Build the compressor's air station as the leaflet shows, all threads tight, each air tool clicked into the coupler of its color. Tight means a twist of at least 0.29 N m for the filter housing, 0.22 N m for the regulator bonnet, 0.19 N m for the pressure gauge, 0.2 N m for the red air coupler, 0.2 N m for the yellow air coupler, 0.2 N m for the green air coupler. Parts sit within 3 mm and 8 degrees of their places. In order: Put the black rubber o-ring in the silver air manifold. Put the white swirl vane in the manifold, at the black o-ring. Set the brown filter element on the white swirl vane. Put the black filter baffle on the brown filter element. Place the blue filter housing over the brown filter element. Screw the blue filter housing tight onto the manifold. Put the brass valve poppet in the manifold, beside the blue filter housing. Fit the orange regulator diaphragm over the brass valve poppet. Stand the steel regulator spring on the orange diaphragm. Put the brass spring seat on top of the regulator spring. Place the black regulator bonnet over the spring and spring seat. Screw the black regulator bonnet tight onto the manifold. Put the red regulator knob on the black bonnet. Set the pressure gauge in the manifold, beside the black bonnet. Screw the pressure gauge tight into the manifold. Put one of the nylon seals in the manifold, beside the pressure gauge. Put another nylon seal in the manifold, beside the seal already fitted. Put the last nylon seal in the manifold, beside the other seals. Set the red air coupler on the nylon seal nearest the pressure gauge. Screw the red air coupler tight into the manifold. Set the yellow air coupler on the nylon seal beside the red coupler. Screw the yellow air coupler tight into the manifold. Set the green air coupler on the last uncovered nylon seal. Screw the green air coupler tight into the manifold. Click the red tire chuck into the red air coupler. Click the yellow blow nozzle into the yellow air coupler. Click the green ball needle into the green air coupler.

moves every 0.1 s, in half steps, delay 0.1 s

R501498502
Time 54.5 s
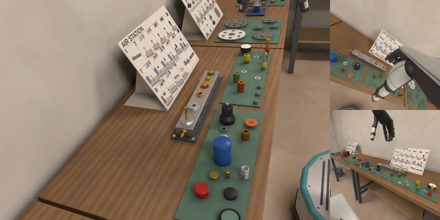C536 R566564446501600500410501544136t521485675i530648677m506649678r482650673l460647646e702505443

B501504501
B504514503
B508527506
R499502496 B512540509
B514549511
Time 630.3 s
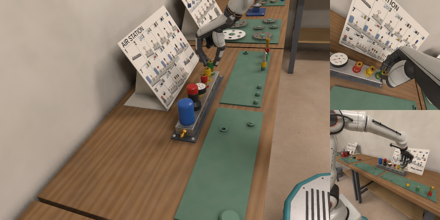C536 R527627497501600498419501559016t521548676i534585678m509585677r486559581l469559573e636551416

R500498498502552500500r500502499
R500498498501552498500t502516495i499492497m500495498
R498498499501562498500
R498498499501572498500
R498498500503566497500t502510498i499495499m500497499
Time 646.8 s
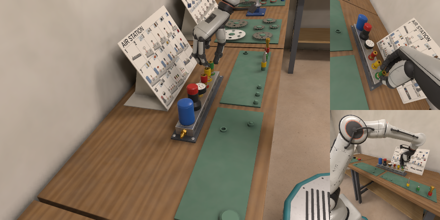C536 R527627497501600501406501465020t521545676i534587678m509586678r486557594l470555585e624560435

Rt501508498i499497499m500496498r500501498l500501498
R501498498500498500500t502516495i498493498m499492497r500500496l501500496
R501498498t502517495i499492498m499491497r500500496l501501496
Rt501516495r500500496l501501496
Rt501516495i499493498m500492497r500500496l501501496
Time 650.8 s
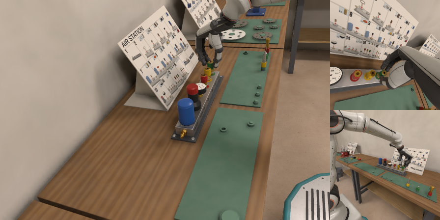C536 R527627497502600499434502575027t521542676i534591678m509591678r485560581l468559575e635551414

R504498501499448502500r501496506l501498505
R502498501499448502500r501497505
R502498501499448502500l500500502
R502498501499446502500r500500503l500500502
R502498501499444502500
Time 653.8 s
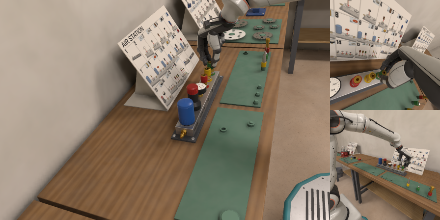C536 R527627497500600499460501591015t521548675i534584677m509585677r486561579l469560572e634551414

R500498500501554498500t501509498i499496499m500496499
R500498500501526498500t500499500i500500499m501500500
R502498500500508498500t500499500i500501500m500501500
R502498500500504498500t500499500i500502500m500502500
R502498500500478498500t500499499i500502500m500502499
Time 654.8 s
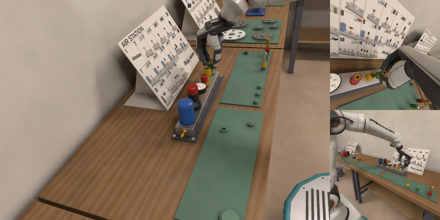C536 R527628497502600499444502583024t521544676i534588677m509589677r486561579l469560572e633551414

R504498499499446502500t501499500i500502500r500500504l500500504
R504498501499448502500t501498501m500502501r500499506l500498505
R502498501499446504500r500499504
R500498502499446504500i500501501r501495506l502496505
R500498502499446502500r500497506l502498505
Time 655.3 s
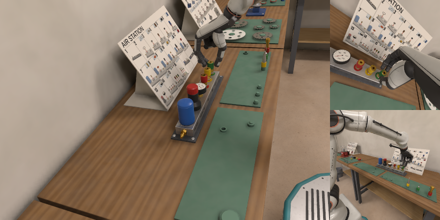C536 R527627497502600500411501545027t521542676i534590677m509591678r486559585l468558577e635551417

R502498501499444502500r500498505l500500504
R502498501496444501500r500500503l500500503
R502498501496436501500r500500503
R502500500498430500500
R502500500498436500500t500504500i500495500m500496500r500501502l501499502
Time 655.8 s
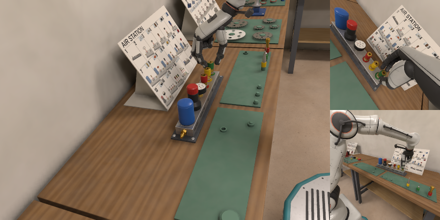C536 R527627497501600501401501490028t521542676i534591678m509591678r486556593l469556583e629555427

R500498500496460501500t500505500i500494500m500495500
R500498500496486499500i500494500m500495500
R502498500498496499500t500499500i500496500m500495500
Rt500507498i499496499m500498499r500500499l500501499
R501498498500498500500t501516495i498493497m499495497r500500496l501500496
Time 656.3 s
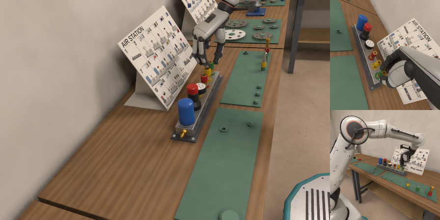C536 R527627497501600500406501465020t522544677i534585679m509585678r486557594l470555585e624560435

R504498499500508500500t502522493i498490496m499492496l501501496
R501498498500538500500r500500496l501501496
R501498498500564500500t502522493i498489496m500491496r500500496l501501496
R501496498502570501500r500500496
R501496498502564501500r500501496l500501497
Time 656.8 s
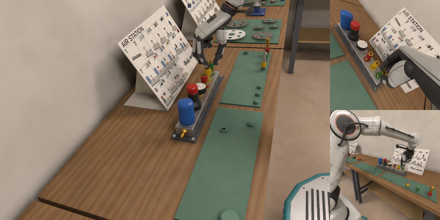C536 R527628497502600499400502497016t521547676i534584678m509585677r486557588l471557579e628556429

R501496498502560501500r499501496l500501497
R501496498502556501500t503520494r499501496l500501497
R501498498504554499500r499501496l500501497
R501498498504554499500
R501498498502552500500t503519494i498490497m499491497r500502498l500501498
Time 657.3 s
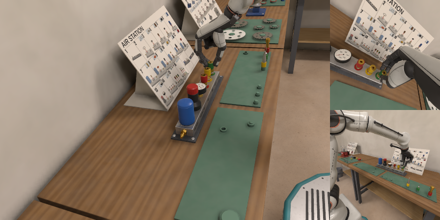C536 R527628497501600499413502550016t521547676i534584678m509585677r486558582l469558574e635552418

R501498498502552500500
R501498498501552498500
R500498498503552497500t503518495r499502499
R500498498503556497500t503517495
R501498498501564498500m500492497
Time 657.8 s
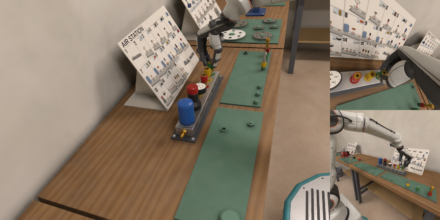C536 R527627497500600499448501585016t521548676i534584678m508585677r486560580l469559573e635551414

R502498500501574498500t503516495i498491497m500493497r500501499
R500498500501558498500t501507498i499495498m500496498
R500498500501528498500t499500500i500499500m499500500r500499500
R502498500500510498500t500499500i500501500m500501500r500499500
R502498500500504498500t500499500i500502500m500502500
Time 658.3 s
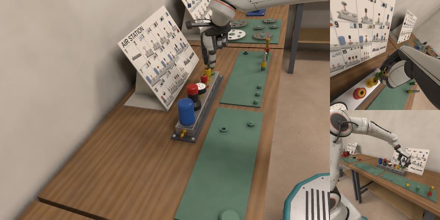C536 R527627498499600499491501600018t520546676i534585678m508586678r486560580l469559572e627553416

Rt500498500i500502500m500502500
Rt500497500i500503500m500503500
Ri500503500m500503500
Ri500504500r500499502l500499502
R501498498500502500500t501499500r500498509l501497507
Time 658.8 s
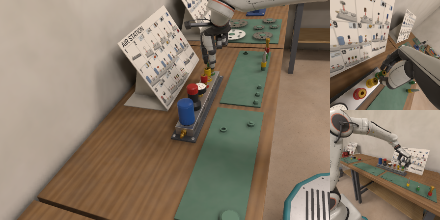C536 R527627498500600499492501600026t520543676i534589678m508590678r486560580l469559572e626553416

Rr500498508l500499506
R502500500500492500500m501501500r500499504l500499503
R504500499500460500500r500500503l501498504
R504498499500430500500r500500503l502498504
R504494501500428502500l501499504
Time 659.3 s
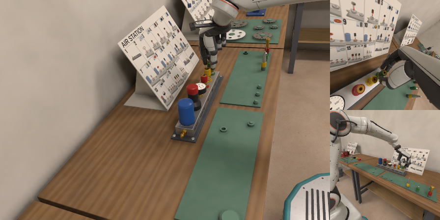C536 R527628497501600499474501596028t521542676i534591678m509591678r486558589l469555581e628553415

R504496501499436502500r500500503
R504496501499444502500l500500502
R502498501499446504500r500499502
R502498501499446504500
R504496501500446502500
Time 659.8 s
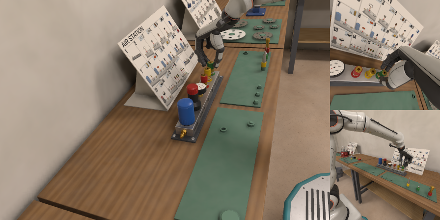C536 R527628497502600499425502566028t521542676i534591678m509592678r486557593l470555584e635551415

R502496501499448502500
R502498501499448502500
R502498501499446502500
R502498500499444502500
R500500502497440503500
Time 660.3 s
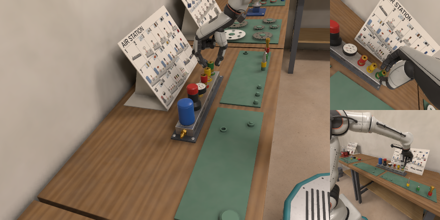C536 R527627497502600501402502521028t521542676i534591678m509592678r486557593l470555584e634552420

R500500502496434501500
R500498502496430501500i500499500
R502498500498444500500t500504500i500494500m500495500
R502500500498474499500
R501498498498490499500t500504500i500494499m500495500
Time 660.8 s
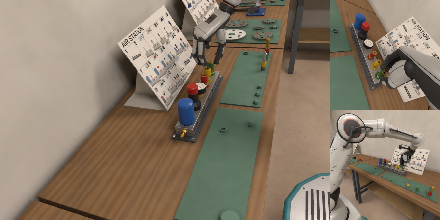C536 R527628497500600501405501467023t521544676i534588678m509589678r486557593l470555584e625559434

Rt500504500i500496500m500495500
R502500500498498500500t500505499i499497499m499498499
R502498500498498500500t501515496i498493498m499494497r500501496l501501497
R502500500500518500500t502523492i498489496m499490495r500500496l501501496
R502498500500550500500t502520493i498490496m500491496r500500496
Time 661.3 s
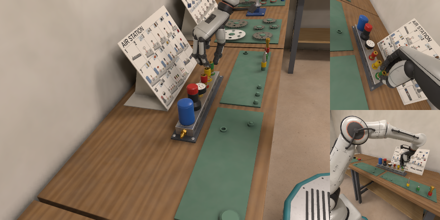C536 R527628497501600500406501466017t521547676i534584678m509585677r486557591l470556583e624560436

R501498498500570500500t502520494i498489497m500491497r500500496l501501496
R500498498502570501500t502519494r500500496
R501496498504562501500r500501496l501501497
R501498498504560501500t502518495i498491497m500492497r500501496l500501497
R501498498502556500500t502516495r500501496l500501497
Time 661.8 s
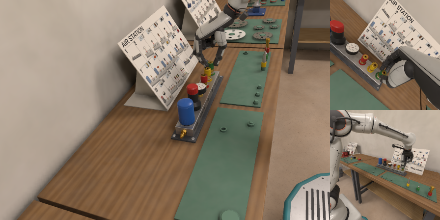C536 R527628497501600499403501525016t521547676i534584678m509585678r486558585l470557577e632553423

R501498498502552500500t501515495i498492497m500493497r499501496l500501497
R501500498502552500500t501514496l500501497
R501498498504552499500m499494497r499502498
R501498498503552497500r500502498l500501499
R501498498501554498500t502514496
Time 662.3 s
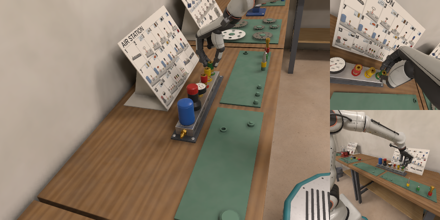C536 R527628497500600499427501569016t521547676i534584678m509585677r486559580l469559573e636551415

R501498498501552498500m500493498r500502499
R500498500501558498500t502515495m500492497
R500498500501566498500i498491497
R502498500501568498500t501512497i499493498m500494498
R502498500501548498500t501505499i500497499m500498499
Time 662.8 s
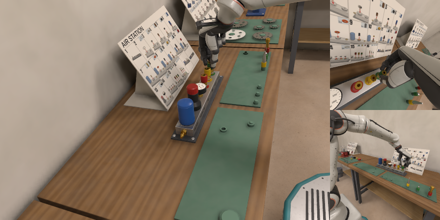C536 R527628497499600499475501597016t521547676i534584678m508585677r486561579l469560572e631552414

R502498500501522498500t500499500i500501500m500501500r500499500
R501498498501508496500i500502500m500502500
R502500500500500498500t500499500i499502500m500502500
R502500500500470498500t500498500i499502500m500502500r500501500
R504498499500436500500t500496500i500504500m500504500
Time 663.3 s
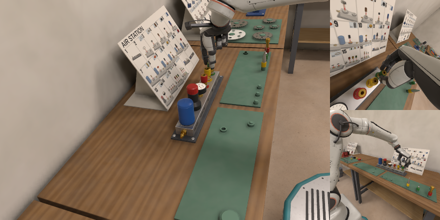C536 R527628497500600499489501599020t521545676i534586678m509588678r486560580l469560572e626553416

R504496499500426500500
R504496501499434502500t500499500i500504500m500502500r500499502l500499502
R502498501499442502500t501500500i500502500r499500505l501497504
R504496501499444504500t501500500r500497508l501496506
R502498500499446504500r500499504l501498507
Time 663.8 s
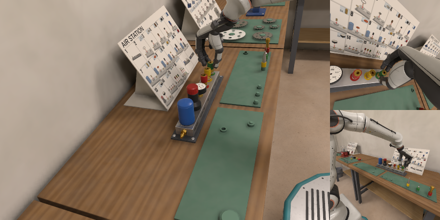C536 R527628497502600499433502575028t521542676i534591678m509591678r486560583l469557576e635551414

R502496501499448502500r500496506
R502496501499448502500r500498505l501500505
R502498501499448502500l500500503
R500498500499446502500r500500503l500500502
R500498500499444502500r500501502l500500501
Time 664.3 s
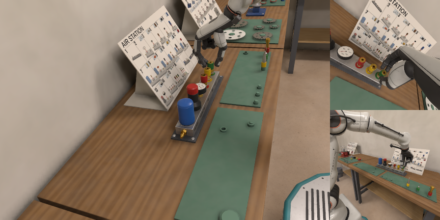C536 R527628497502600501406502533028t521542676i534591678m509591678r486557592l469556584e635552419

R502498501499442502500
R502498501496434501500
R502498500496430501500
R500500500496440501500t500504500i500494500m500495500
R500500500496466501500
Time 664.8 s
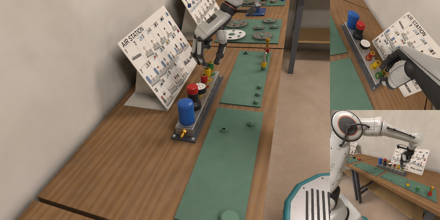C536 R527628497501600501403501475028t521542676i534591678m509591678r486557594l469556584e627557431

Ri500494500m500495500
R502498500498498499500t500501500i499499500m501500500
R502498500500498498500t501508497i499496498m500497498r500500498l501500498
R501498498500496500500t502518494i498491496m500492496r500500496l501501496
R501498498500512500500t502521493i498489496m499491496r500500496
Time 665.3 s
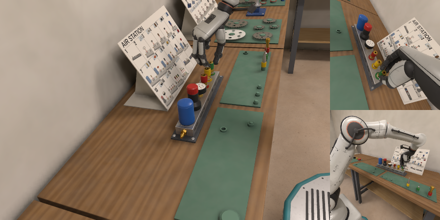C536 R527628497501600500406501465018t522546676i534585678m509586677r486557592l470556583e624560436

R501496498500544500500t502521494m499491497r500500496l501501496
R501496498500568500500t502522493i498489496m499491496r500500496l501501497
R501496498502570501500t502523492i498488496m500490496r500500496l501501497
R500496498502564501500t502524492i498487496m500489495r500501496l500501497
R500496498502560501500m500489496r499501496l500500497
